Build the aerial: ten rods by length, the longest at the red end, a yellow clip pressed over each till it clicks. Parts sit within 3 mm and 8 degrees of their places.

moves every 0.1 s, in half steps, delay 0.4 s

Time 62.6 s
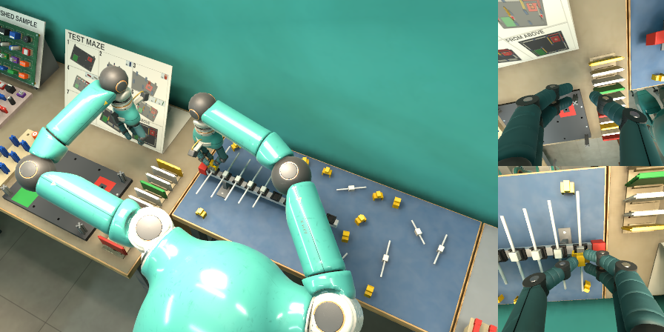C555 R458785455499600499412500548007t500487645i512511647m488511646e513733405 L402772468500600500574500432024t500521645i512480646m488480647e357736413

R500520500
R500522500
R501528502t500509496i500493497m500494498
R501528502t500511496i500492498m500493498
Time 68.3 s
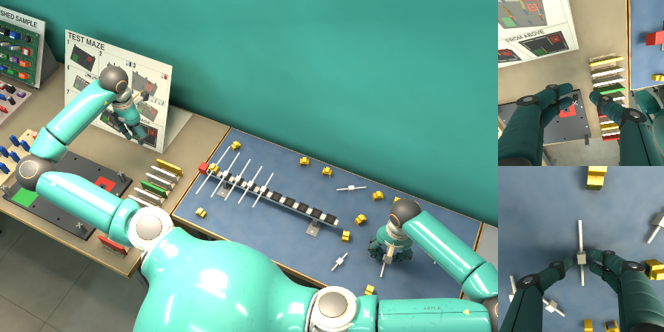C555 R579808387500600500407501536023t500479646i512520647m488520647e612737322 L402772468500600500574500432024t500521645i512480646m488480647e357736413

Rt500505500i500495500m500495500
Rt500506500i500494500m500495500
Rt500502499i500498499m500499500
Rt500505497i500496498m500498498
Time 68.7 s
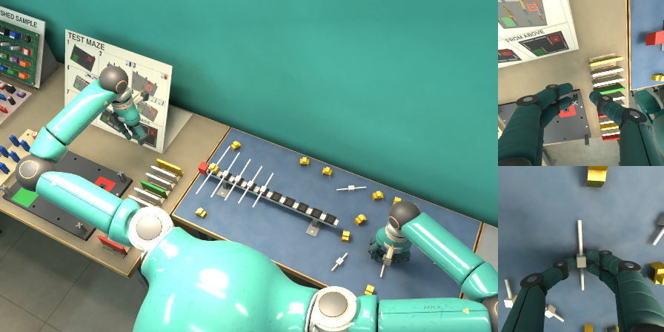C555 R579810387501600500407501536013t500484646i512515647m488515647e612738322 L402772468500600500574500432024t500521645i512480646m488480647e357736413

Rt500509496i500494497m500495498
R497498499t500511495i500493497m500494497
R495484498t500510496m500494498
R488466499t500508497m500495498
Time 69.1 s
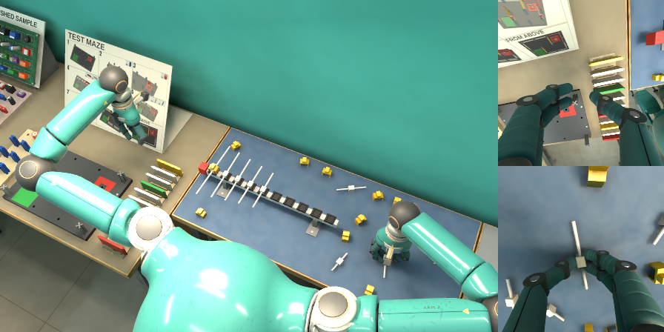C555 R579810387501600500407501536010t500485647i512512647m488513647e612738322 L402772468500600500574500432024t500521645i512480646m488480647e357736413

R465450505500502500500t500506498i500494498m500496499
R436440514500504500500
R412440529500506500500e497482580
R399446543500508500500e491476607
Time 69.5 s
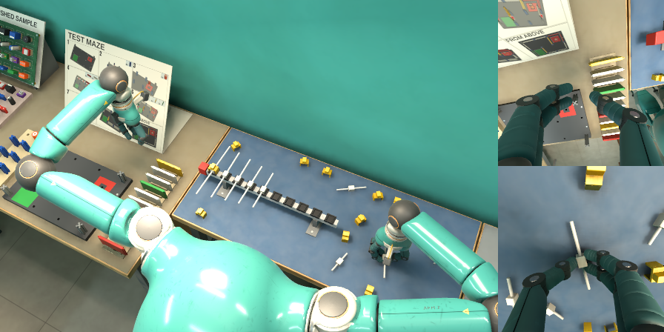C555 R578808387500600500407501536007t500487645i512512647m488512646e612738322 L402772468500600500574500432024t500521645i512480646m488480647e357736413

R395452554499510503500t500508497m500495498e478476626
R395458558499510503500t500507498e463478633
R395464563500510500500t500506498m500496499e453474629
R395470565500510500500e438476625
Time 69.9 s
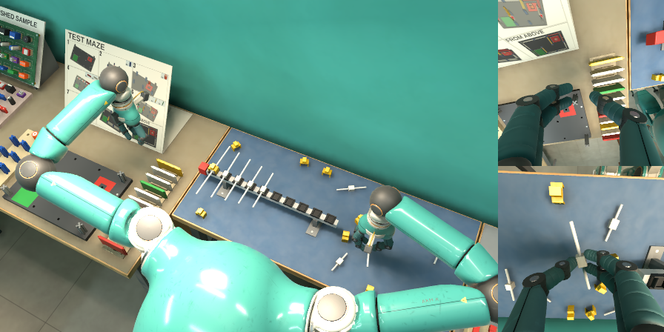C555 R564796391501600500408501539008t500487646i512512647m488513646e612735331 L402772468499600500574500432024t500521645i512480646m488480647e357736413

R396476571501510502500e427480616
R397482573501510502500e421484606
R400492574501512502500t500508497m500495498e414488596
R402500575501510502500i500493497m500494497
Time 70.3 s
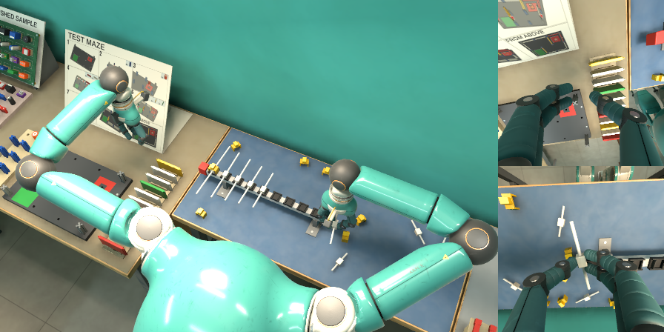C555 R541787404501600500411501546008t500487646i512512647m488513646e604729359 L402772468499600500574501432024t500521645i512480646m488480647e357736413

R416510566501508502500t500509496i500492497
R432516555501506502500
R457522537503504501500
R477522521502502499500t500507497i500493497m500495498
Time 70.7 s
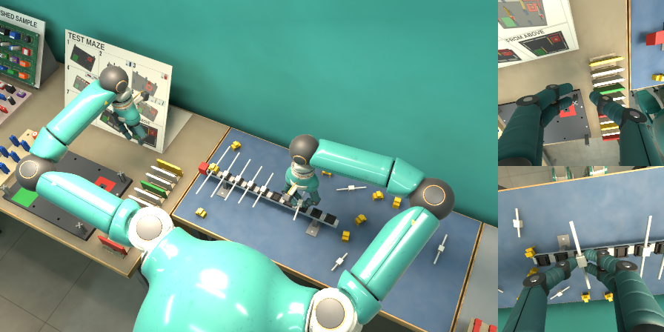C555 R519784419501600500415501553008t500487646i512512647m488512647e586726383 L402772468499600500574501432024t500521645i512480646m488480647e357736413

R490512511t500506498i500494498m500496499
R497504503
R500500500501500502500t500506498
hold
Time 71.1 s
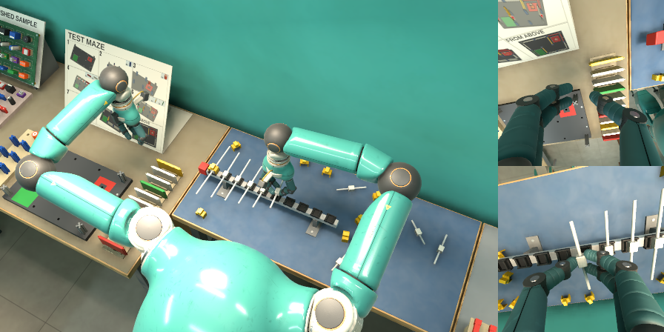C555 R506787430501600500417501556007t500488645i512512647m488512646e572728395 L402772468499600500574500432024t500521645i512480646m488480647e357736413

R500502500501502502500
R501508497500508500500
R501516497500514500500
R502518499500510500500e502500499
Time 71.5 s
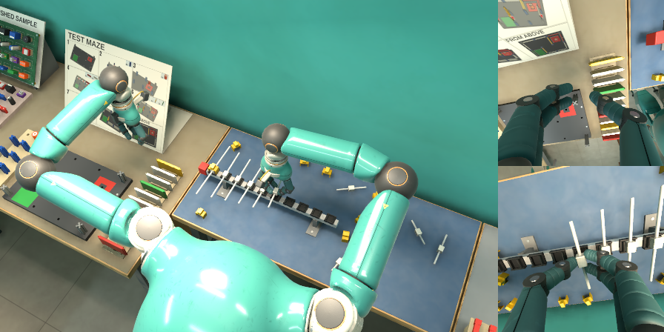C555 R505788431500600500418500557008t500487646i512512647m488513646e571729396 L402772468500600500574500432024t500521645i512480646m488480647e357736413

R502514499500504500500
R500510500
R500510500t500505498i500496498m500497499
R500506500t500502500i500499500m500499500
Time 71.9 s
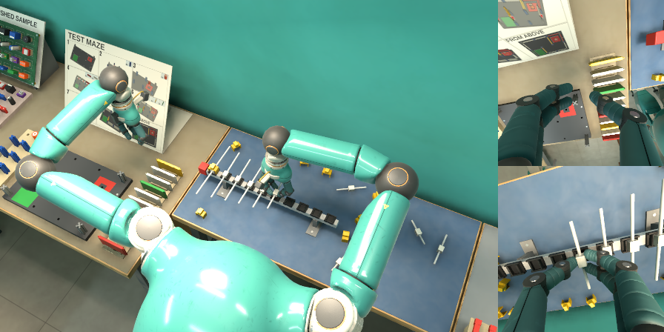C555 R505791430500600500422500562008t500487646i512512647m488513646e571729396 L402772468500600500574500432024t500521645i512480646m488480647e357736413

Rt500499500i500501500m500501500
Rt500498500i500502500m500502500
R500504500t500497499i500504500m500504500
Rt500496499i500505500m500505500
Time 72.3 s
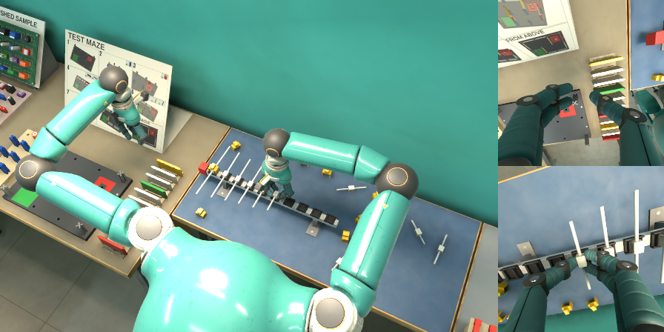C555 R505793430500600500422500563008t500487646i512512647m488513646e571730396 L402772468500600500574500432024t500521645i512480646m488480647e357736413

Rt500495500i500507501m500508501
Rt500496500i500508501m500508501
R500502500i500505500m500508501
Ri500501500m500508501
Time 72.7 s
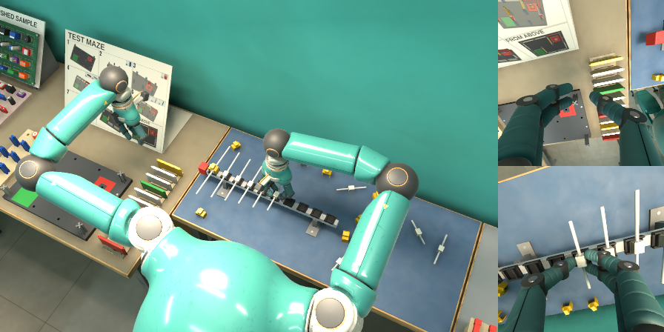C555 R505793430500600500422500563012t500484646i512513646m488514646e571730396 L402772468500600500574500432024t500521645i512480646m488480647e357736413

Ri500499500
Rm500502501
Ri500499500m500497500
Rm500495500
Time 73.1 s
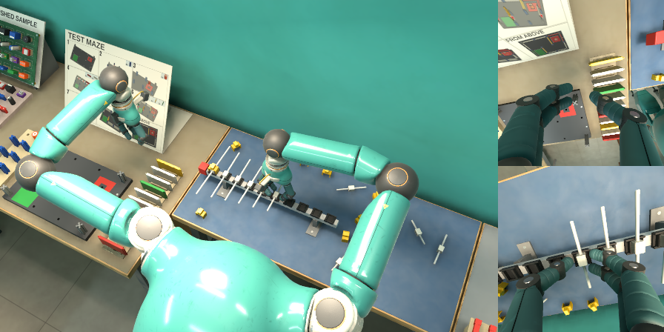C555 R505793430500600500422500563023t500480646i512521647m488519646e571730396 L402772468500600500574500432024t500521645i512480646m488480647e357736413

hold
R500496500
R500480500
R504464500t500499500i500501500m500501500
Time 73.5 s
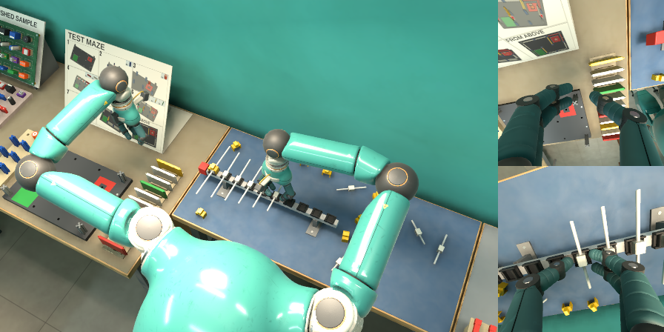C555 R505793430500600500422500563024t500480646i512520647m488522647e571730396 L402772468500600500574500432024t500521645i512480646m488480647e357736413

R522464495
R547474488
R579488480
R602498474e579500436
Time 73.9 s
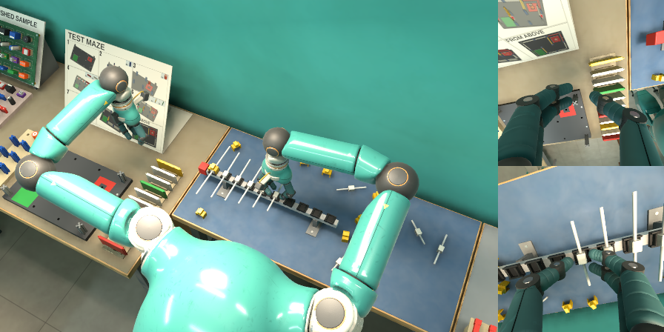C555 R506790430500600500422500563022t500480646i512519647m488519647e571729396 L402772468500600500574500432024t500521645i512480646m488480647e357736413

R614506471500498500500e583506425
R616510470500496500500e577512422
R614512471499496498500e571518420
R614514471499496498500e561516417
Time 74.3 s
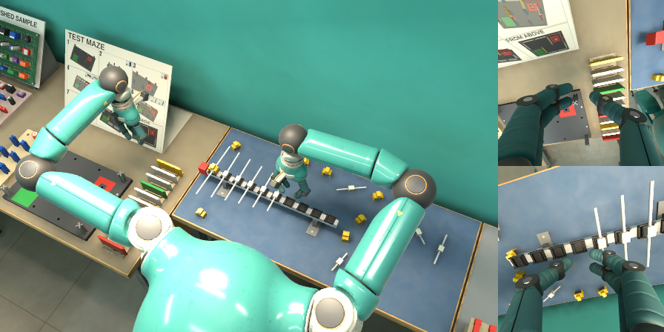C555 R518786427500600500422500563024t500479646i512520647m488520647e579727390 L402772468500600500574500432024t500521645i512480646m488480647e357736413

R614516471499494498500e554514414
R613516469499494498500e546516413
R613516469500496500500e539516412
R612516467500496500500e531512414
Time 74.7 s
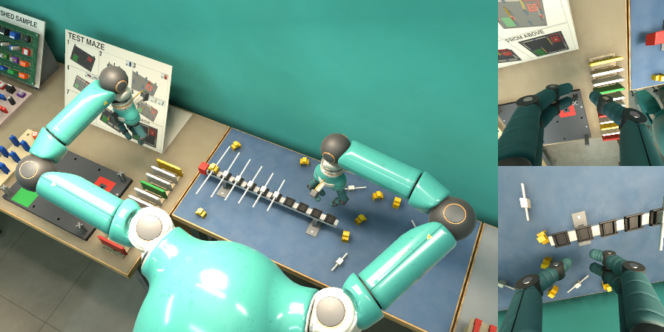C555 R543788421500600501421499561024t500479646i512520647m488520647e596730373 L402772468500600500574500432024t500521645i512480646m488480647e357736413

R611518465499494498500e524510417
R611518463499494498500e517510422
R612520462499496498500e513512426
R612520461499496498500e508510431
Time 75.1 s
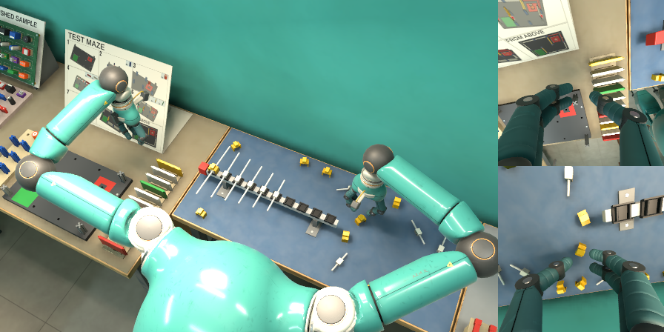C555 R567791414499600500418499558024t500479646i512520647m488520647e607733354 L402772468500600500574500432024t500521645i512480646m488480647e357736413

R607520456499494498500e503504435
R602518454
R589516455502496499500
R572516461
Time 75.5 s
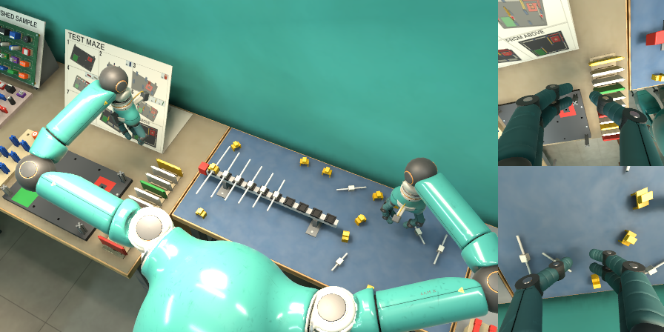C555 R591796406499600500416500554024t500479646i512520647m488520647e611736337 L402772468500600500574500432024t500521645i512480646m488480647e357736413

R550514471499498498500
R529512481
R513506490
hold
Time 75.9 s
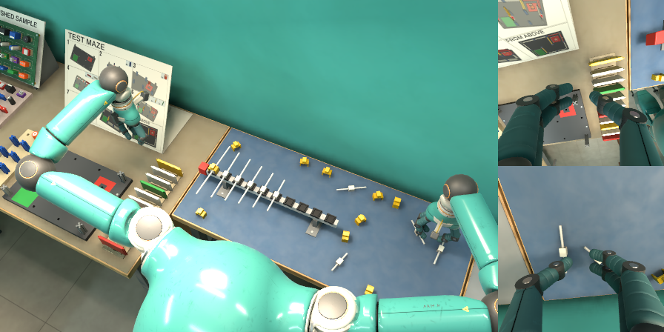C555 R612799397499600501414499552024t500479646i512520647m488520647e612736324 L402772468500600500574500432024t500521645i512480646m488480647e357736413

hold
hold
R499516503
R501530502500502500500
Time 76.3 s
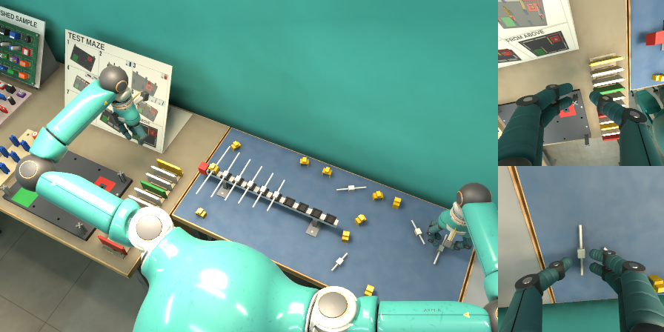C555 R617801393500600500414500551024t500479646i512520647m488520647e612737320 L402772468500600500574500432024t500521645i512480646m488480647e357736413

R500534500
R500530500
R500524500
R500518500t500504500i500496500m500496500
R500510500t500505500i500495500m500495500
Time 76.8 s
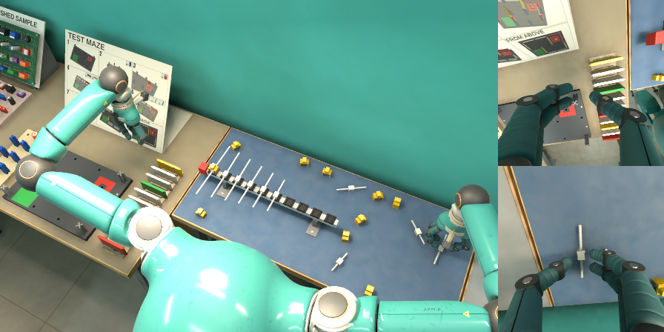C555 R617804393500600500414500552024t500479646i512520647m488520647e612737320 L402772468500600500574500432024t500521645i512480646m488480647e357736413

R500504500t500505500i500495500m500495500
Rt500505500i500495500m500495500
Rt500505500i500495500m500495500
Rt500506500i500495500m500495500
